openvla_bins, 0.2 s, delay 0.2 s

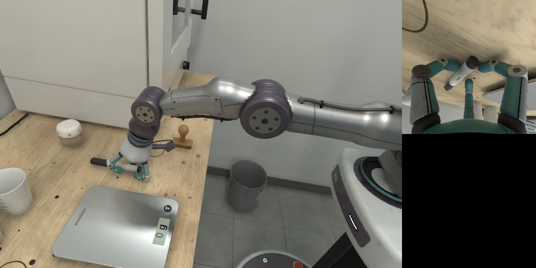R -190 99 649, -38 68 62, -12 63 -77, 35, tips 0 -25 111, 20 11 109, -21 12 111. Camera 509, 12 -77 -63

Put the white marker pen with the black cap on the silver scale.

128 128 128 128 128 128 38 128 134 127 122 124 125 134 124 126
